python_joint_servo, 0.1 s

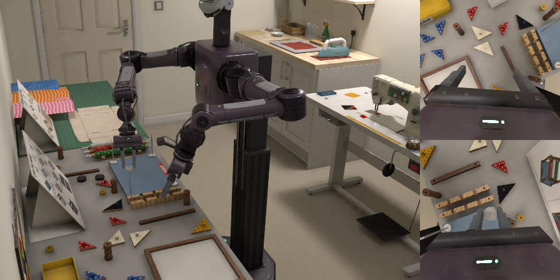R joints 84 25 -101 97 -50 -5 -97, 475 57 146, 11 44 -89, 97 -24 0, 31. L joints 76 100 -83 123 -58 1 -98, 414 379 214, 37 -21 -91, -50 -87 0, 110. Torso joints 799. Base. Camera 818 1696 997, -36 -84 -41, -92 39 1
right.servo_j([1.461, 0.428, -1.760, 1.688, -0.878, -0.083, -1.696])
right.gripper.move(0.031)
left.servo_j([1.327, 1.752, -1.455, 2.141, -1.010, 0.024, -1.705])
left.gripper.move(0.110)
torso.move(0.799)
base.move(0.000, 0.000, 0.000)

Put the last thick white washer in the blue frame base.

right.servo_j([1.449, 0.423, -1.767, 1.677, -0.867, -0.088, -1.706])
right.gripper.move(0.000)
